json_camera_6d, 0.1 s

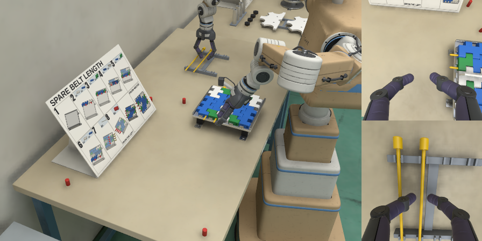R 116 -307 1930, 0 79 61, 91 25 -32, 19, tips 0 -18 146, 0 17 147. L 130 -7 1358, -48 61 63, 25 -59 76, 28, tips 0 22 146, 0 -22 146. Base. Camera 1830, 0 -79 -61
{"right": {"position": [0.116, -0.307, 1.930], "rotation": [0.409, -0.561, 0.720, 0.913, 0.249, -0.324], "gripper": 0.019, "thumb": [0.000, -0.018, 0.146], "index": [0.000, 0.017, 0.147]}, "left": {"position": [0.130, -0.007, 1.358], "rotation": [-0.839, -0.528, -0.130, 0.254, -0.592, 0.764], "gripper": 0.028, "thumb": [0.000, 0.022, 0.146], "index": [0.000, -0.022, 0.146]}, "base": [0.000, 0.000, 0.000]}

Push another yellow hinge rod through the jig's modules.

{"right": {"position": [0.115, -0.304, 1.932], "rotation": [0.408, -0.561, 0.720, 0.913, 0.249, -0.323], "gripper": 0.019, "thumb": [0.000, -0.018, 0.146], "index": [0.000, 0.017, 0.147]}, "left": {"position": [0.130, -0.007, 1.358], "rotation": [-0.839, -0.528, -0.131, 0.254, -0.593, 0.764], "gripper": 0.028, "thumb": [0.000, 0.023, 0.146], "index": [0.000, -0.022, 0.146]}, "base": [0.000, 0.000, 0.000]}
